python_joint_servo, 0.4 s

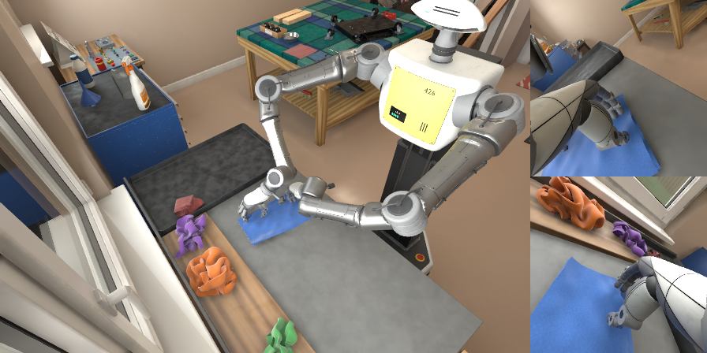R joints 69 48 -112 98 26 -63 129, 664 -246 25, 3 -1 -100, 89 -46 3, 50, tips 13 18 134, 25 84 135, 7 83 135, -11 84 131. L joints 66 13 -91 70 -85 32 142, 466 -189 22, 0 -2 -100, 10 99 -2, 34, tips 14 -26 134, 24 -75 135, 7 -75 135, -12 -76 131. Torso joints 792. Base. Camera 1027 448 1061, -37 -59 -72, -81 59 -7
right.servo_j([1.205, 0.835, -1.954, 1.716, 0.446, -1.099, 2.248])
right.gripper.move(0.050)
right.move_thumb(0.013, 0.018, 0.134)
right.move_index(0.025, 0.084, 0.135)
right.move_middle(0.007, 0.083, 0.135)
right.move_ring(-0.011, 0.084, 0.131)
left.servo_j([1.148, 0.233, -1.589, 1.229, -1.478, 0.562, 2.483])
left.gripper.move(0.034)
left.move_thumb(0.014, -0.026, 0.134)
left.move_index(0.024, -0.075, 0.135)
left.move_middle(0.007, -0.075, 0.135)
left.move_ring(-0.012, -0.076, 0.131)
torso.move(0.792)
base.move(0.000, 0.000, 0.000)

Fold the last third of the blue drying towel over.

right.servo_j([1.200, 0.832, -1.954, 1.711, 0.444, -1.095, 2.249])
right.move_thumb(0.014, 0.018, 0.134)
right.move_middle(0.007, 0.084, 0.136)
left.servo_j([1.147, 0.233, -1.590, 1.228, -1.479, 0.560, 2.483])
left.move_thumb(0.015, -0.025, 0.134)
